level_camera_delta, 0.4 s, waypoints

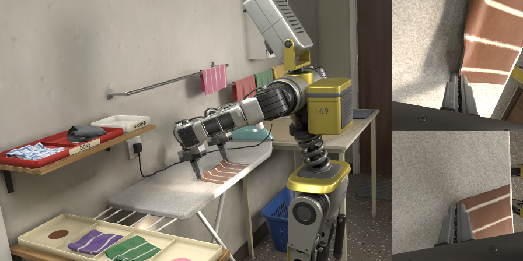R 74 608 1923, 23 96 -14, 81 -27 -51, 2. L -47 611 1732, 23 96 -15, 81 -27 -52, 2. Base. Camera 1513, -2 24 97, 99 10 0

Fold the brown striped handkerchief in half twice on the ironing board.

R498502501500500500498 L499502502500500500499 B500500500
